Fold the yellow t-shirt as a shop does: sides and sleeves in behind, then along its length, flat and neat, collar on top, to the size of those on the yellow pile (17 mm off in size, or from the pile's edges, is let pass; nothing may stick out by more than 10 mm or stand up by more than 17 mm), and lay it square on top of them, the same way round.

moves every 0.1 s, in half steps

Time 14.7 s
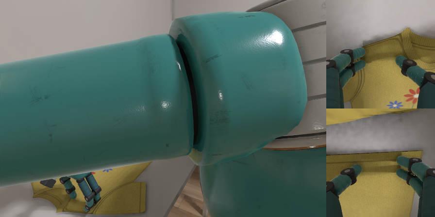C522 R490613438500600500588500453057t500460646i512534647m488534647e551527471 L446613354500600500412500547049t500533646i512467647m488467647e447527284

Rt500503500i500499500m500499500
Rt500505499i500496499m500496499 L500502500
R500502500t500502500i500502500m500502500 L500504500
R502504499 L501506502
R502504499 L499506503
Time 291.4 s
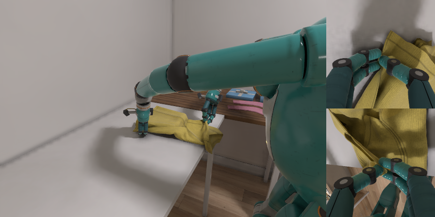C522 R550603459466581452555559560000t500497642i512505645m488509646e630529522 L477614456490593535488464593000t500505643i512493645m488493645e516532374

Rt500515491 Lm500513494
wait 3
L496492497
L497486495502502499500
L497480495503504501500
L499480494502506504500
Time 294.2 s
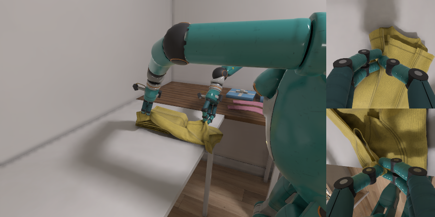C522 R550603459466581452555559560000t500497642i512505645m488509646e630529522 L483593463476590536522468592000t500505643i512494645m488493644e514514374

L500500500
hold
hold
hold
hold
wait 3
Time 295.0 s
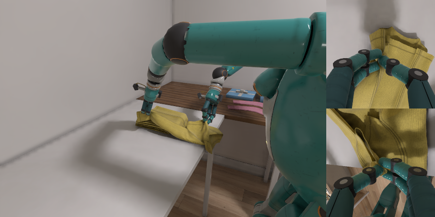C522 R550603459466581452555559560000t500497642i512505645m488509646e630529522 L482593464476590536522468592000t500505643i512494645m488493644e514514374

R500502500 L503500505499502503500
R501506502 L508502511497504506500
R502508504499500498500 L511502517495506507500
R502506504 L512504519494506510500
R502506504499502498500 L510504520492506511500
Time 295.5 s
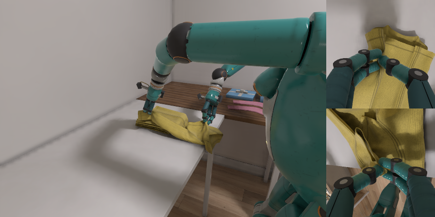C522 R550605460467581451555558559000t500497642i512505645m488509646e630529522 L485594467471589534528474592000t500505643i512494645m488493644e516514378

R502508504501502497500 L513506520492508511500
R505510504 L512506519493508513500
R503510505501500497500 L509508518491508514500
R503510505500502496500 L509512518490508512500
R502508504 L512514519490508512500
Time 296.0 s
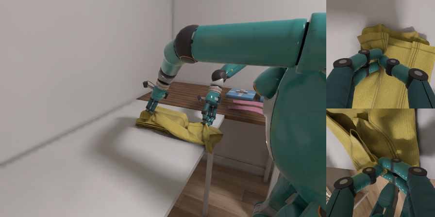C522 R551607461469582452558557559000t500497642i512505645m488509646e630530521 L487595471464589530536484592000t500505643i512494645m488493644e521515386

R501508502501502497500 L511514517490508512500
R501508502 L509514513490508512500
R500508500503500496500 L506518512489508510500
R500506500 L506518511491508509500
R500504500501502497500 L506516508493506508500
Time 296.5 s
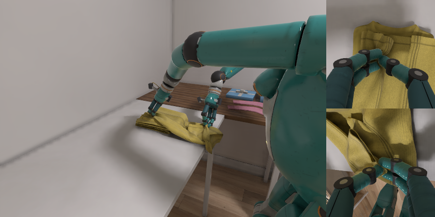C522 R551609461470583453560554559000t500497642i512505645m488509646e629531521 L489600475457587525545497589000t500505643i512494645m488493644e527519393

R501504502 L505514506495504507500
L502508504496502505500
R500502500 L501502502498502501500
hold
hold
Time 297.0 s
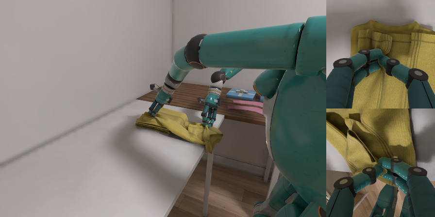C522 R551610461471584454561554559000t500497642i512505645m488509646e629531521 L490601476456586524547500588000t500505643i512494645m488493644e529520395

hold
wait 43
R498498496t500513493i500489494m500486493 L501500502t500486493i500512495m500511496
R495498496t500503498i500497498m500494497 L502500504t500496498i500504499m500503499
R495498494t500492502i500505501m500502500 L502500504t500506502i500495501m500496501
Rt500489504i500508502m500505501 L500500504t500510502i500492501m500493501
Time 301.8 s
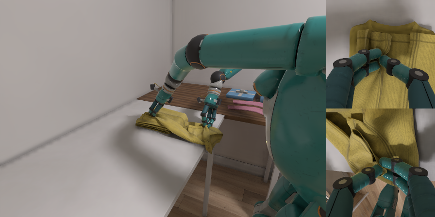C522 R551610460471584454561554559000t500494643i512507645m488509646e628531521 L490601476456586524547500588000t500507644i512492646m488492645e530521396

R499496498t500486504i500511502m500507501 L501500506t500512502i500490501m500491501
Lt500508501i500493501m500494501
R503496501t500494500m500505500 L504500503t500505501i500496501m500496501
R505496504i500503500m500503500 L502496504i500497500m500497500
R506496508t500498500i500502500m500503500 L502492504t500502500i500498500
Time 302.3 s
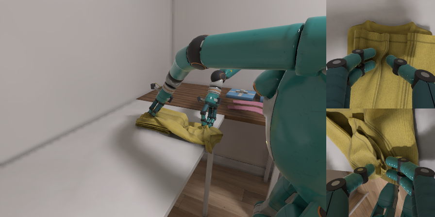C522 R551609461471584454560554559018t500482645i512517647m488517647e629531521 L491601478456586524547500588017t500518646i512484647m488484646e531521397

R508496511t500497500i500503500m500503500 L501488502502502499500t500502500i500497500m500497500
R508494511 L499488498504502498500t500502500i500498500
R506492511t500497500i500503500m500503500 L498486496504502498500t500503500i500497500m500497501
R505488509503496501500 L497486495503502496500i500498500
R505484509504494503500t500497500i500503500m500503500 L498484492504504495500t500503500i500497500m500497500
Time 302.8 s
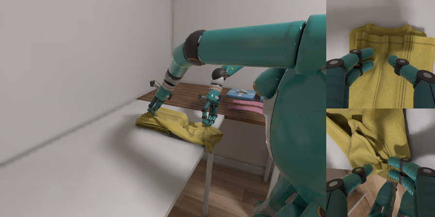C522 R553606464471584454559553560025t500478646i512520647m488520647e631529522 L491597477458587527548496587023t500521646i512480647m488481647e528518394

R506480511503494505500t500498500 L495484487505504493500
R507478510504492507500t500497500i500503500m500503500 L494482485507504492500t500503500i500497500m500497500
R506476512504490507500 L494482485507506492500
R503474514504492507500t500498500i500503500m500503500 L494480485507506492500t500503500i500497500m500497500
R498476517504492507500 L494482485507506492500
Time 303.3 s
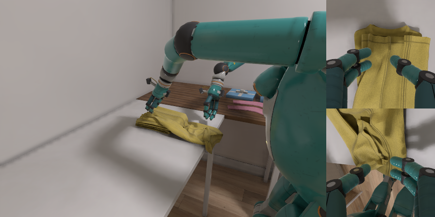C522 R554600467469584455551555566032t500475646i512524647m488524647e636524523 L489592473466587534552487585031t500525646i512477647m488477647e521513386

R491476518505490509500t500498500i500503500m500502500 L493480486508506494500t500503500i500497500m500497500
R483476524506490508500 L493482483507504492500t500502500
R479476529506490508500t500497500i500502500m500502500 L493482481507504492500t500502500i500497500m500497500
R475476531506490511500t500498500 L492484480507506492500i500498500
R475478531506488511500t500498500i500502500m500502500 L493484481509506491500t500502500i500498500m500497500
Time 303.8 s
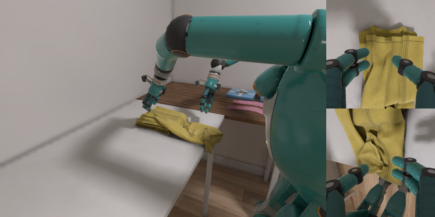C522 R549593474466583456540555574037t500472646i512527647m488526647e636522523 L487587469474587542555478581037t500527646i512473647m488474647e515510377

R474478532507488510500m500502500 L494484480509506491500t500502500
R475480529506490508500 L493484483507504492500
R482486518503494505500 L496490488504502495500
hold
hold
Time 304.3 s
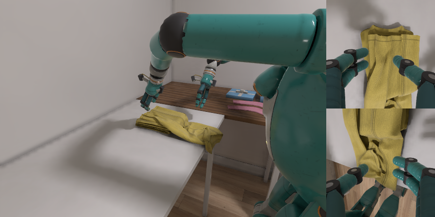C522 R545590479465583457532554578040t500471646i512528647m488528647e635521523 L487585466479586546556472578040t500529646i512472647m488472647e512509369

hold
R500502496t500501500i500499500m500499500 L513502491499502498500
R500506491 L528502481499502494500
R497508486t500505499i500496499m500496499 L540502473500502491500
R496508484499500498500t500504500i500496500m500496500 L545504470500502491500e491482471
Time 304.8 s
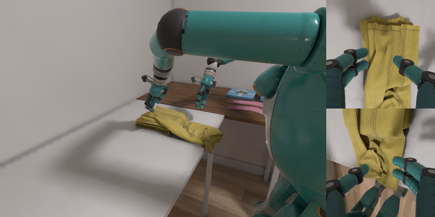C522 R545591477465583457532554578035t500474645i512526647m488526647e635522523 L493585461483587546555470577040t500529646i512472647m488472647e510508366

R494508480t500505499i500496499m500496499e486500498 L550508467500502491500e491482471
R494510480497500499500t500510497i500492498m500492498 L553508463501502488500e492488468
R493510479t500501500i500499500m500499500 L557508461500502487500
R493512479t500506499i500495499m500495499 L560508460499502485500
R494514476497500499500t500499502i500499501m500500501 L565512457499502485500
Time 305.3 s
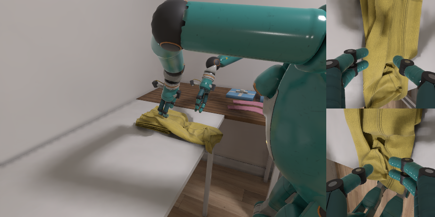C522 R543594471465583455533555577023t500480644i512520646m488521646e631523522 L509587451494588546553463577040t500529646i512472647m488472647e508504357

R494510476497500499500t500502501i500497501m500497501 L564512458500502487500
R493510479499500498500t500502501i500497501m500497501 L559512458499502485500
R492510477499500498500t500504500i500496500m500496500 L559512458499502485500
R492510480497500499500t500504500i500495500m500495500 L559514462499502485500e495502478
R494508480t500502499i500497499m500498499 L557518466499502485500e495504482
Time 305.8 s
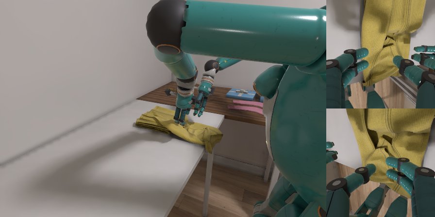C522 R541597465466582453533557576014t500484645i512516647m488516646e626526521 L525591440506589546549457576040t500529646i512472647m488472647e506505349

R495510482t500509497i500492498m500493498 L551520469500500487500
R495508482499500498500t500504500i500495500m500496500 L545520470499500489500
R495506482 L539520475499502489500
R495506487t500499502m500498501 L532518479500502491500
Rt500502499i500498499m500498499 L519510488499500494500
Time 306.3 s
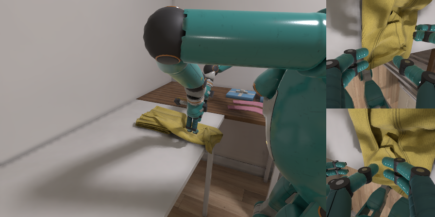C522 R540598461467582453534557575005t500489645i512510646m488512646e623528520 L536596433514588546545453576040t500529646i512472647m488472647e505509344

Rt500500501i500500501m500499500
R500500500498500501500i500501500
Rt500499501i500501501m500500501
hold
R499500498 Lt500495500i500504500m500504500
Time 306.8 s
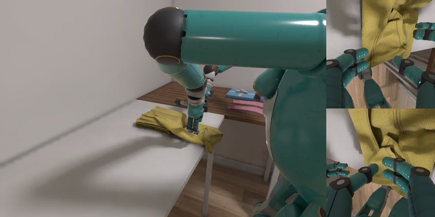C522 R540599461467581452533557575005t500489646i512511647m488511647e623529520 L536596433515588545544453576040t500529646i512472647m488472647e505509344

R497502490499500498500 L505502509499500494500t500496499i500503499m500503499
R494504480497500495500 L509504518502500486500t500490497i500508498m500508498
R491510473496500493500 L510506524501500481500t500495500i500505500m500505500
R490514472496500493500 L512508528501500479500t500492501i500508501m500508501
R490518472497500495500 L514514527501500481500t500494501i500506501m500507501
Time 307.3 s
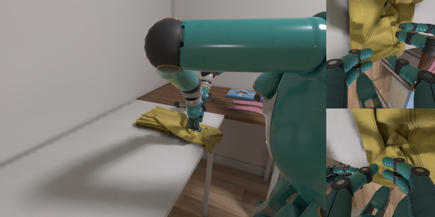C522 R538601456471582450536558573005t500489646i512511647m488511647e618531519 L539597438526585545538448576024t500521645i512479646m488479646e506513347

R492522475497500495500 L516520521502500483500t500495499i500504499m500504499
R494524480 L512524514502500486500t500498500i500503500m500503500e503534510
R495526487498500496500 L508526507502500490500t500496500i500505500m500505500
R497526495 L506528503t500497501i500504501m500503501
R499528498 L504530500t500496500i500505500m500505500
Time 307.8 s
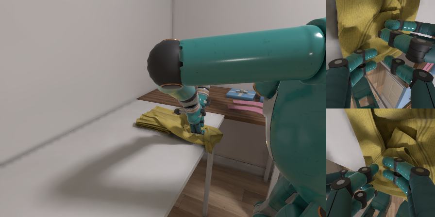C522 R536608451474582449538558572005t500489646i512511647m488511647e614536516 L542604441535581546532443576010t500513645i512487647m488486647e506522349

R498526501 L505528497t500495498i500504498m500504498
R499524498 L505528497t500488495i500510496m500510496
R500514500 L507520496t500498499i500502499m500502499
L511510494t500496499i500504499m500504499
L512504494t500506503i500495502m500495502
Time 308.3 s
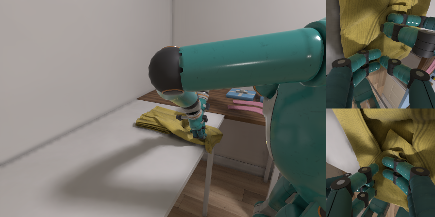C522 R536612451473582449538558572005t500489646i512511647m488510647e614539515 L544609440535581546532443575000t500507643i512493645m488492645e507525350

L513504491i500497502m500497502
L515504490
L516502492
L519502493
L520502492
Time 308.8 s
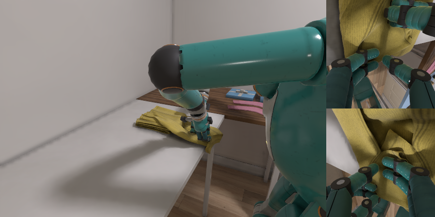C522 R536612451473582449538558572005t500489646i512510647m488510647e614539515 L548610438535581546532443576004t500511645i512490647m488489646e507524350

L520502492e500492504
Ri500500499 L518500491e500492504
L518502491e501496502
L520502490
L520506490
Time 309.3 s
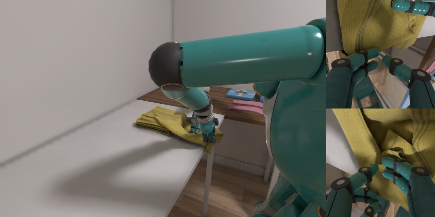C522 R536612451473582449538558572004t500489646i512510646m488510647e614539515 L553611435535581546532443575005t500511645i512490647m488489646e507523351

Ri500501501 L518510491
L514512493
L513514495
L512518496
L509518495
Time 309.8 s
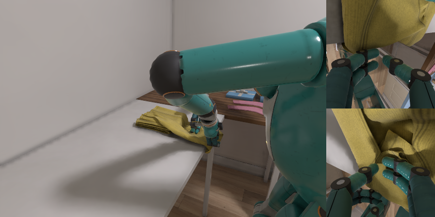C522 R536612451473582449538558572005t500489646i512511647m488510647e614539515 L558615433535581546532443576004t500511645i512490647m488489646e507527350

L509520495
L509520495
L509516495
L508510494e500506500
L510506493
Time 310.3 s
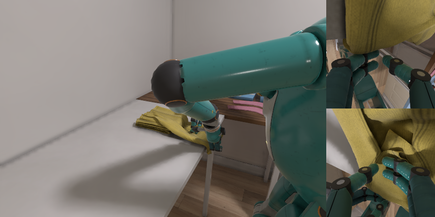C522 R536612451473582449538558572005t500489646i512511647m488510647e614539515 L560619432535581546532443576004t500511645i512490647m488489646e508532350

L511502494
L507500496
hold
hold
hold
R501490502499500498500t500499500m500501500 L506494490501500497500t500501500i500499500
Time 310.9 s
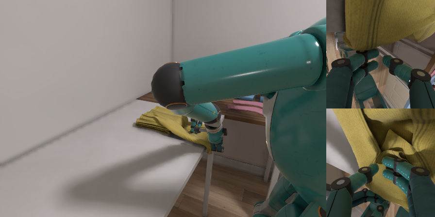C522 R536612451474582449538558572005t500489646i512511647m488510647e614539515 L561619431535581546532443575004t500511645i512490647m488489646e508533349

R501478506496500497500i500501500 L510488481500500496500m500499500
R500472509494500497500 L508482480501498493500t500501500
R501474511490500494500t500499500i500502500m500502500 L501478481503498492500t500502500i500498500m500498500
R501474515487500493500t500499500i500501500 L494472476502500487500
R503472519485500492500t500498500i500502500m500502500 L486466473501500484500t500502500i500498500m500498500
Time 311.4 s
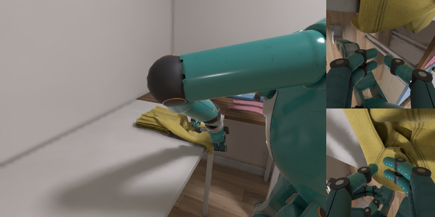C522 R537605454477579443541561568008t500487646i512512647m488512647e616537516 L562614426541578548527440575008t500513645i512488647m488488646e506528343

R506474524483502489500 L479462473501498481500e494460463
R507474526482502487500t500498500i500502500m500502500 L477460474502496478500t500502500i500498500m500498500e501496432
R505474527479502486500 L478462475501496477500
R501474529477502487500t500498500i500502500m500502500 L477464478501498477500t500502500i500498500m500498500
R502478530476504485500 L476468485502496474500
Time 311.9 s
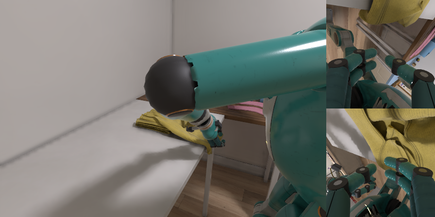C522 R538597461485568429550568554013t500485646i512514647m488514647e618537517 L556602418555567550511435575013t500516645i512486647m488486647e507527327

R503478532476504485500t500498500i500502500m500502500 L474468493503494471500t500502500i500498500m500498500
R502480535476504483500 L470470498503494471500
R501480536476506483500t500498500i500502500m500502500 L465470502501494472500i500498500m500498500
R499480537476508483500 L464474505501492472500t500501500m500499500
R500480538473508483500t500498500i500502500m500502500 L461476507503490471500t500502500i500498500m500498500
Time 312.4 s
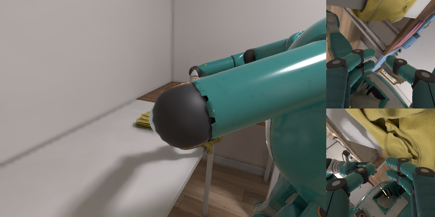C522 R539591471489552415563569534017t500482646i512517647m488517647e617540516 L547594419567550555488434574017t500517645i512483647m488483647e510535318

R499482537473510483500m500501500 L461478507502490470500m500499500
R496484536475510482500i500502500m500502500 L462480509502490470500t500502500i500498500m500498500
R495488534475510482500m500501500 L464482510500488470500i500499500
R496490531475512482500t500498500i500502500m500502500 L466486509498486470500t500502500i500498500m500498500
R496492531475514479500 L468488508498486470500t500501500
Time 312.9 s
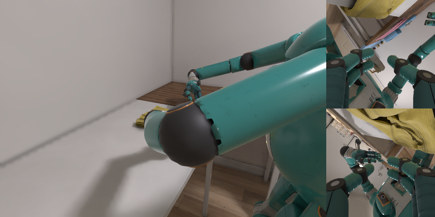C522 R538586480487532406577563510021t500480646i512519647m488519647e614544513 L537588421571530563462441571022t500520645i512481647m488481647e512542317

R494492532475514477500m500502500 L471490509498486470500t500502500i500498500m500498500
R492492531475514477500t500499500i500501500 L469490509498484470500
R490492532475516479500t500498500i500502500m500502500 L469492509497482468500t500502500i500498500m500498500
R490492532477516478500 L470492511495482469500
R490494532476516476500 L470492511495482469500t500502500i500498500m500498500
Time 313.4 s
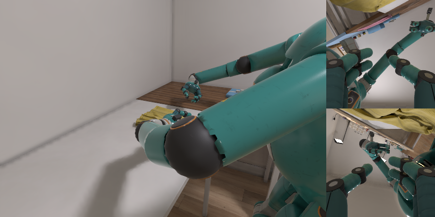C522 R536584489477513403588545485026t500478646i512521647m488521647e608548508 L529585424567513573437458565026t500522645i512479647m488479647e515548317

R489494531478518475500t500499500i500501500m500501500 L470494511493482470500t500501500
R488496529480518474500m500501500 L472496510493482470500e504508500
R492496520486512482500 L483496507496488479500
hold
L500500500
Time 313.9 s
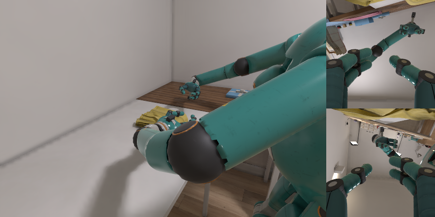C522 R533583494469505405591529471028t500477646i512522647m488522647e604550505 L524584426560504580424474559028t500523645i512478647m488478647e516550318

hold
Rt500499500i500501500m500501500 L498500501t500501500i500499500m500499500
R496500509494506492500 L490500503495494491500
R492500520485514481500t500498500i500502500 L481498507491486478500t500502500
R490500523482518473500m500501500 L476500510490480472500t500501500i500499500m500499500
R488502524483520473500m500501500 L478500509490480472500t500501500i500499500m500499500
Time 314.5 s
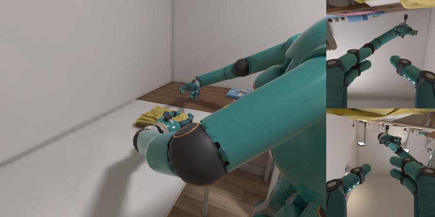C522 R532583497463502407591518464030t500476646i512523647m488523647e604551504 L521584427555502583418484555030t500524645i512477647m488477647e516551317

R485502524485520472500i500501500m500502500 L479502507487482471500t500501500
R484504522485518472500t500499500i500502500 L477502508485482472500i500498500m500498500
R483506520485518472500 L477506508484480474500t500501500
R483508520487520471500t500498500m500501500 L477506508484480474500t500502500
R483508520489518470500 L479506507483482473500
